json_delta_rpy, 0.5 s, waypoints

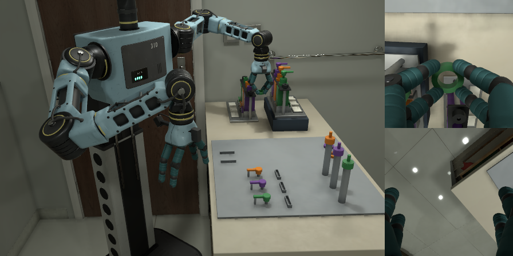R 470 -231 247, 0 0 -100, 0 100 0, 112, tips 19 -66 131, 19 66 131, -19 66 131, -19 -66 131. L 280 508 203, 1 -1 -100, -79 -62 0, 13, tips 19 12 130, 19 -18 130, -19 -14 130, -19 16 130. Base. Camera 983 -803 720, -58 69 -43, 78 63 -4

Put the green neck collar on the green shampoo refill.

{"right": {"position": {"x": 0.1, "y": 0.2, "z": 0.2}}, "left": {"position": {"x": -143.1, "y": 164.3, "z": 10.8}, "rotation": {"roll": 0.4, "pitch": 0.3, "yaw": 0.0}, "grip": 0.00, "thumb": {"thumb_x": -0.1, "thumb_y": -2.0, "thumb_z": -0.6}, "index": {"index_x": 0.0, "index_y": 8.6, "index_z": -3.0}, "middle": {"middle_x": 0.0, "middle_y": 3.0, "middle_z": -1.0}, "ring": {"ring_x": 0.0, "ring_y": -9.8, "ring_z": -3.9}}, "base": {"forward": 0.0, "left": -0.1, "turn_left": 0.0}}
